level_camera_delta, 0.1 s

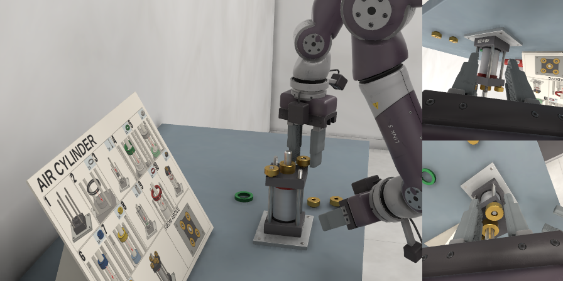R 181 490 1228, 0 100 -1, 81 0 -59, 35. L 223 545 1085, -44 57 69, -85 0 -53, 42. Base. Camera 633, 0 35 94, 100 -1 0

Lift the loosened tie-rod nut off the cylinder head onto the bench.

R500501496500550500465 L500500500 B500500500
